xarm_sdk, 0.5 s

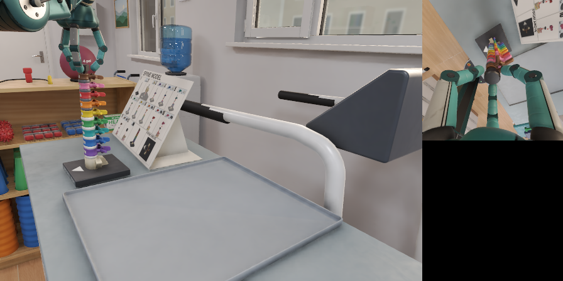R 444 391 1169, 0 0 -100, 55 -83 0, 38, tips 0 -27 152, 23 13 152, -24 14 153. Base. Camera 272 -439 1231, 55 77 -31, 82 -57 4
arm.set_servo_cartesian([444.4, 390.5, 1168.9, 180.0, 0.1, 33.7])
arm.set_gripper_position(216)
arm.move_thumb(0.0, -27.2, 152.4)
arm.move_index(23.3, 13.5, 152.2)
arm.move_middle(-23.5, 13.6, 152.7)
base.move(0.0, 0.0, 0.0)

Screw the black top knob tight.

arm.set_servo_cartesian([444.3, 390.5, 1168.7, 180.0, 0.1, 33.6])
arm.set_gripper_position(78)
arm.move_thumb(0.0, -22.2, 152.4)
arm.move_index(17.1, 10.2, 152.3)
arm.move_middle(-15.3, 8.7, 151.9)
